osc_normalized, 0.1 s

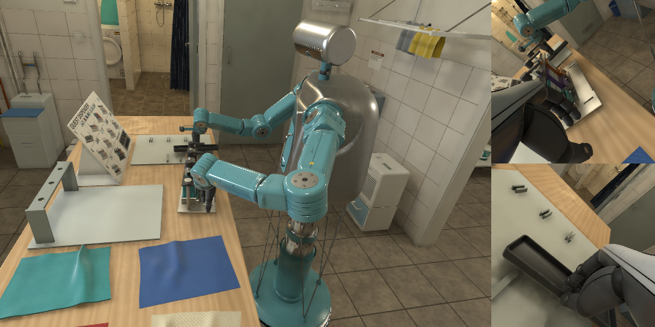R 555 -204 49, 0 0 -100, 32 -95 0, 0, tips 15 40 124, 22 51 125, 5 53 125. L 373 313 123, -1 -1 -100, -35 94 0, 38, tips 15 -20 124, 24 -73 125, 6 -73 125. Base. Camera 189 1096 740, 8 -87 -49, -99 -13 8

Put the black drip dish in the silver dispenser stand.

[0.000, 0.000, 0.000, 0.000, 0.000, 0.000, 1.00, 0.000, 0.000, 0.000, 0.000, 0.000, 0.000, 0.000, 0.000, 0.000, 0.000, 0.000, 0.000, 0.000, 0.000, 0.000, 0.21, 0.000, 0.000, 0.000, 0.000, 0.000, 0.000, 0.000, 0.000, 0.000, 0.000, 0.000, 0.000]
